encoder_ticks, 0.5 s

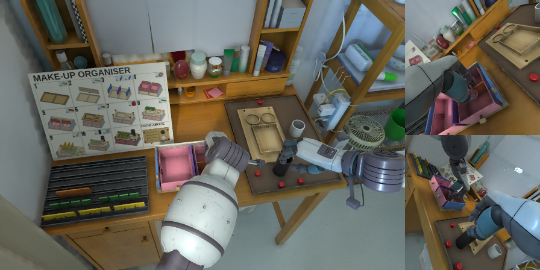R joints 44 44 -73 128 -9 -60 58, 526 -4 884, 39 8 -92, 80 47 37, 16, tips 21 40 153, 30 76 155, 6 77 154. L joints 39 43 -48 106 21 -60 35, 660 188 810, 8 8 -99, -96 27 -6, 2, tips 22 -46 153, 30 -68 154, 5 -68 154. Torso joints 545. Base. Camera 223 442 1605, 55 -26 -79, -39 -92 4
2546,2545,1223,3501,1945,1364,2703,16,21,40,153,30,76,155,6,77,154,2487,2539,1497,3256,2284,1367,2446,2,22,-46,153,30,-68,154,5,-68,154,545,0,0,2048

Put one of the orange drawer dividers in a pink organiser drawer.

2546,2545,1223,3501,1945,1364,2703,16,21,40,153,30,76,155,6,77,155,2496,2549,1506,3280,2300,1344,2444,9,22,-44,153,30,-72,154,5,-71,154,545,0,0,2048
